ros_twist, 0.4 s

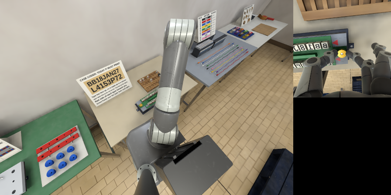R 426 -312 72, 1 0 -100, -2 -100 0, 23, tips 0 -25 175, 30 96 176, 0 21 177, -30 97 176. Base. Camera 0 122 873, 46 -26 -85, -50 -87 0

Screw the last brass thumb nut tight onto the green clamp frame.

twist: {linear: {x: -0.003, y: 0.002, z: -0.001}, angular: {x: 0.00, y: 0.00, z: -2.11}}
gripper: {position: 0.008}
thumb: {thumb_x: 0.000, thumb_y: -0.004, thumb_z: 0.002}
index: {index_x: 0.000, index_y: 0.000, index_z: 0.000}
middle: {middle_x: 0.000, middle_y: 0.005, middle_z: 0.002}
ring: {ring_x: 0.000, ring_y: 0.000, ring_z: 0.000}
cmd_vel: {linear: {x: 0.000, y: 0.000}, angular: {z: 0.000}}
